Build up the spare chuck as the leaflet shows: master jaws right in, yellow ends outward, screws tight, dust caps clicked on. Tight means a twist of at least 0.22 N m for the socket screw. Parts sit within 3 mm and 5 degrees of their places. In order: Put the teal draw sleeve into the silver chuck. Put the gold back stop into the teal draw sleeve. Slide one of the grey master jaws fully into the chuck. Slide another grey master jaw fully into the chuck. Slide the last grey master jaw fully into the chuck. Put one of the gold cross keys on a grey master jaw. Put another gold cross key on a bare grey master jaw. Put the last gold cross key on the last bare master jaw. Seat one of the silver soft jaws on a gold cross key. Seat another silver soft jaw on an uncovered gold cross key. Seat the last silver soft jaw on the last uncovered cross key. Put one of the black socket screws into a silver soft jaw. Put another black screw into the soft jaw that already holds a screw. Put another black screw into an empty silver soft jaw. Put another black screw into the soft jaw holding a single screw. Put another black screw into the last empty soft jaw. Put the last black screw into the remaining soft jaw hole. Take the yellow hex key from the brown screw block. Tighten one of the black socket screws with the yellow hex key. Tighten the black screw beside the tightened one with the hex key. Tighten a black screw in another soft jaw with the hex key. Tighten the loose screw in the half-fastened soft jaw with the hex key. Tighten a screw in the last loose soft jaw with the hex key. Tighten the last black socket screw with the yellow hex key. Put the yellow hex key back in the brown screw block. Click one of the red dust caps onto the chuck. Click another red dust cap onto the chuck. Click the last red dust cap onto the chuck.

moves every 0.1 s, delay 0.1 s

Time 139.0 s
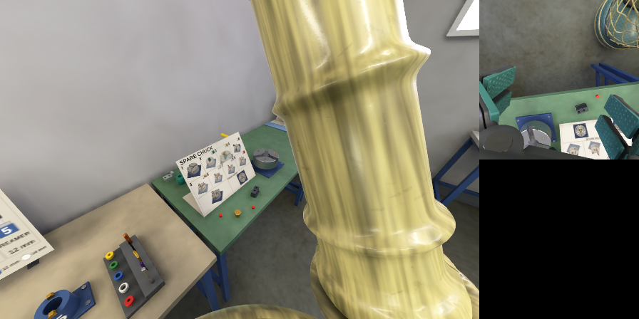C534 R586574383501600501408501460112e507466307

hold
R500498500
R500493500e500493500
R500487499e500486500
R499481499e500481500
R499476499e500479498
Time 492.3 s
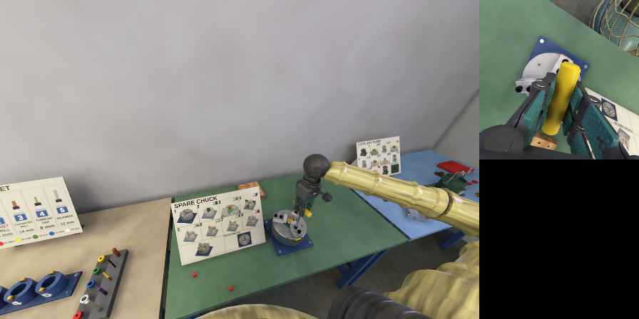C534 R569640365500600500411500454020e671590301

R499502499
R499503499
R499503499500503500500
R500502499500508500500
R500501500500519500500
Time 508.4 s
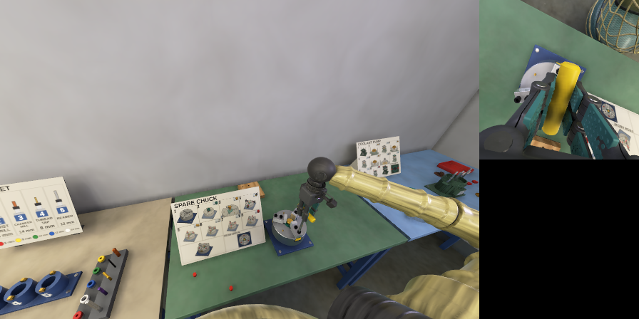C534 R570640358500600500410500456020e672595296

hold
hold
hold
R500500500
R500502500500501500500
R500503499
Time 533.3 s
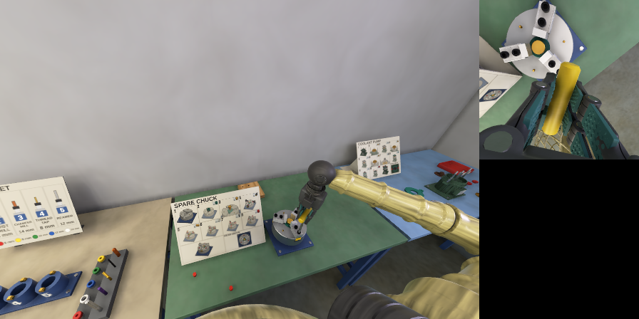C534 R570642358499600500570500429020e672601294

R499499500500509500500
R499499500500508500500
R499499499500507500500
R499499499500507500500
R499499500500500500500
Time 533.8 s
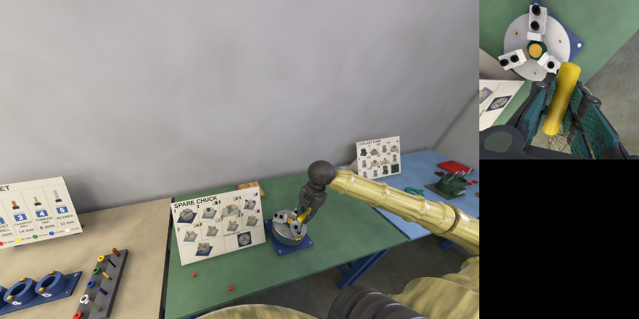C534 R570642358500600500560501420020e672601294

hold
hold
hold
hold
R500499499500491500500
R500498499500484500500
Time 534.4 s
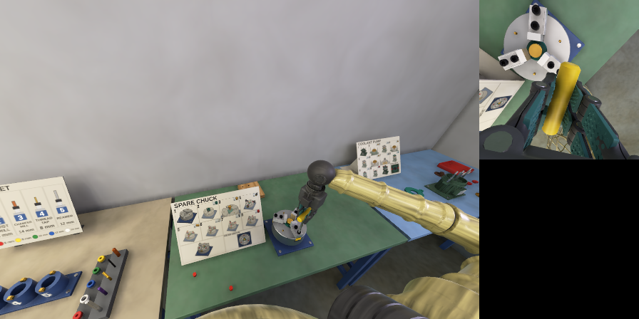C534 R570642358500600500561500421020e672600295

R499495499500488500500
R499493500
R499492500500499500500
R500493500500498500500
R500496502500491500500
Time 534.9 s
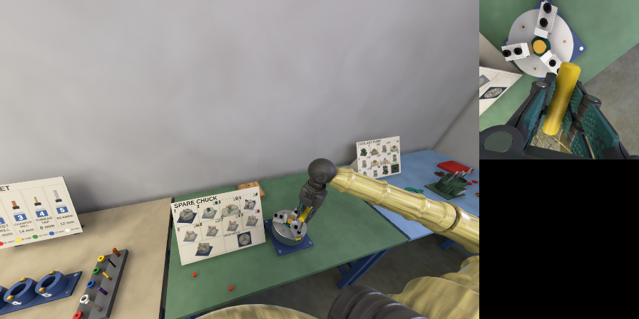C534 R570640358499600500573500431020e672600295

R501498506500482500500
R501499509500470500500
R501500511500460500500
R501500511501454500500
R500499511501451500500
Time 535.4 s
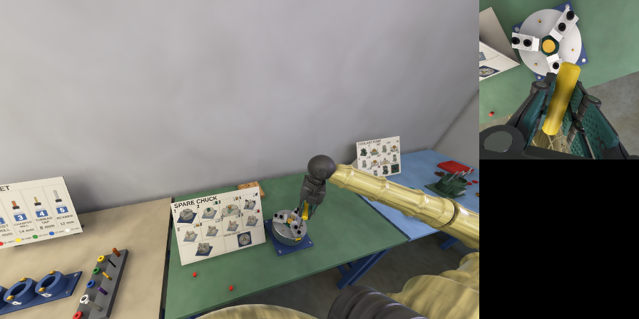C534 R571639361500600499592500461020e671598297

R500498510501450500500
R501499509501450500500
R501499508501450500500
R501499508501450500500
R500499509500450500500
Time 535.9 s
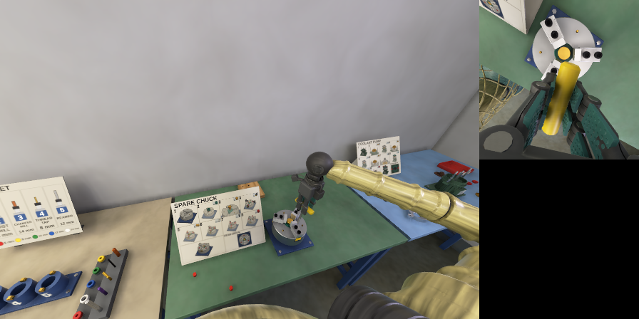C534 R572639367500600500582500557020e671594300

R500499509500450500500
R501499508500450500500
R501499507501450500500
R501499507501450500500
R500499508500450500500
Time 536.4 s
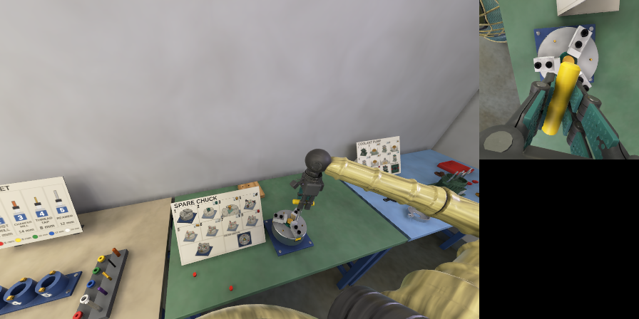C534 R572639372500600500502500600020e670592302

R500499508500449500500
R500499508500449500500
R501499509501450500500
R501499509501450500500
R501499509501450500500
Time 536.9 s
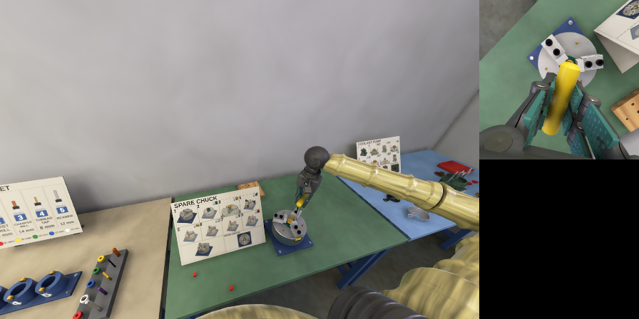C534 R573639376500600500420500560020e669589305

R501499509500450500500
R501499510500450500500
R501499511501452500500
R500499510501457500500
R500499509501465500500
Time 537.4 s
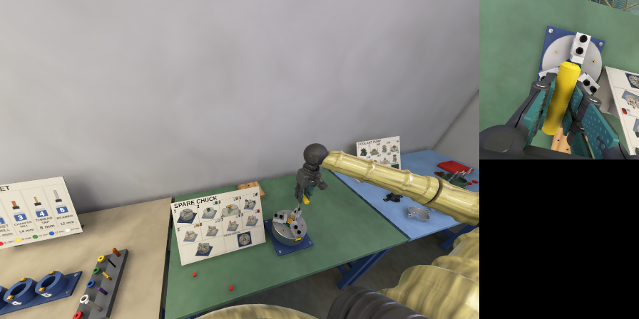C534 R574639382500600500404500472020e669586307

R500499507500475500500
R501499505500484500500
hold
hold
hold
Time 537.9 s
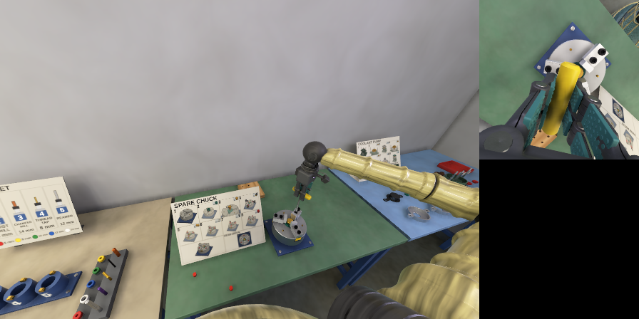C534 R574639385500600500424500435020e668584309

hold
R499501499
R500502499
R500503500
R499502500500508499500
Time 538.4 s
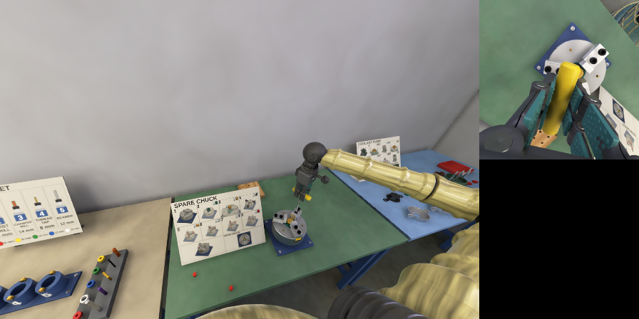C534 R575639385500600500424500435020e668585309

R499501500500528499500
R500500500500544500500
R500500499500550501500
R500500499500552501500
R500500499500552500500
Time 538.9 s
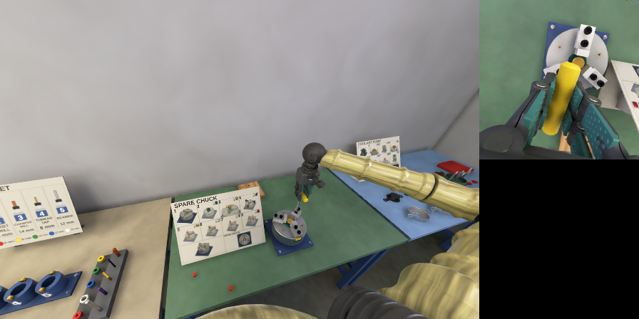C534 R575640385501600500400501496020e668584309

R500500499500552500500
R499500499500552500500
R499500498500552501500
R499501498500551501500
R499501498500551501500
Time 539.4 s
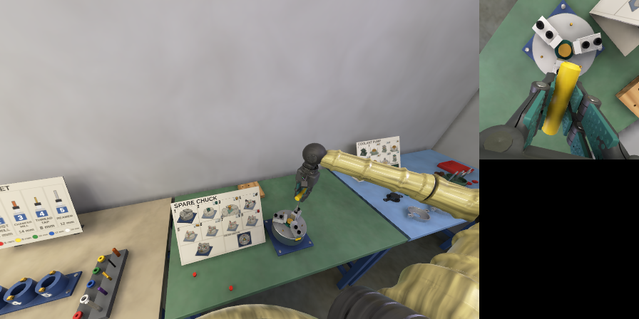C534 R575640385501600501441500580020e668585309

R499500498500550501500
R499500498500550501500
R499500498499550501500
R498500498499550501500
R498500498499550500500
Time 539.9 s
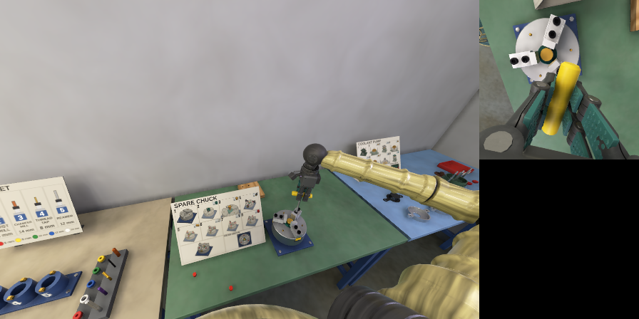C534 R575640384500600501530499595020e668586308

R498500498500549500500
R498500498500549500500
R498500499499550501500
R498500499499550501500
R498500499499550500500
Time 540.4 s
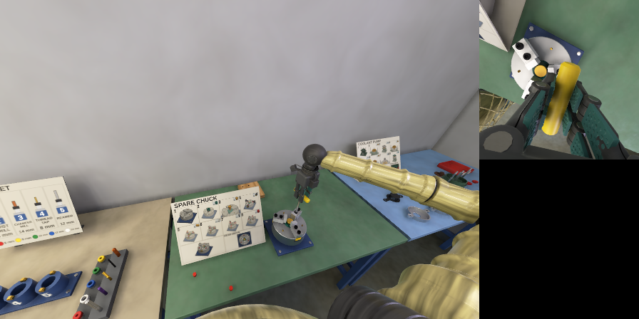C534 R575641384500600501595499532020e668586308

R497500499499550500500
R498500499499550500500
R498500499499549501500
R498500500499550501500
R498500500499551501500
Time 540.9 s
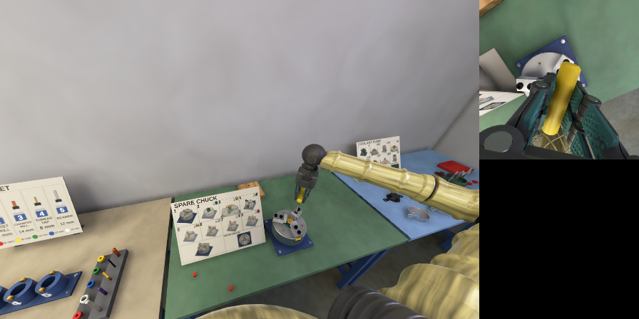C534 R574641384500600501582500443020e668585309

R498500500499552500500
R499500500499552500500
R499500500499552501500
R499500500499552501500
R499499500499545500500
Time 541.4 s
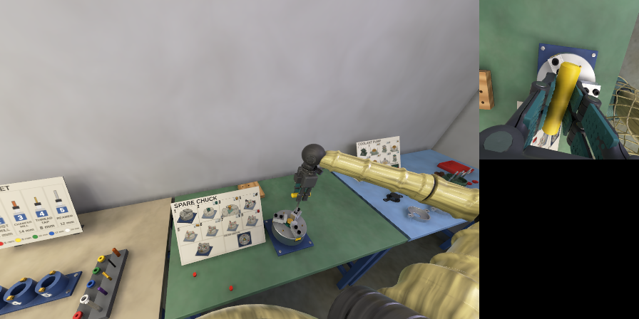C534 R574641384500600501499501400020e668585309

R499496500500521500500
R499494499500499500500
R499493499500484500500
R500496499500467500500
R500498500500454500500
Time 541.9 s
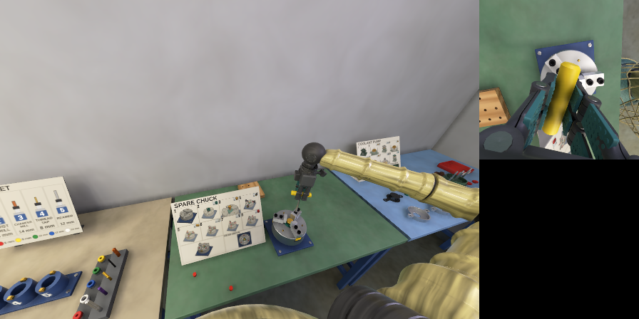C534 R574639385500600500487500401020e668584309

R500499500500449500500
R500499499500449500500
R500499498500449500500
R499499498500448500500
R500499499501448500500
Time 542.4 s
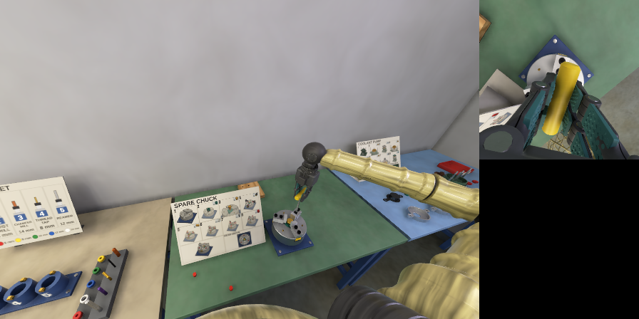C534 R574639384500600500573500432020e668585309

R500499499501449500500
R500499499500449500500
R500499499500448500500
R501500499500448500500
R501500499500449500500
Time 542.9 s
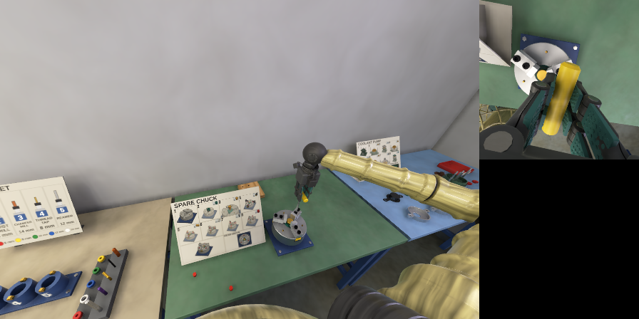C534 R574639384500600500597500523020e668585308

R500499500500449500500
R500499501500448500500
R500499501500448500500
R500499500500449500500
R500499500500449500500
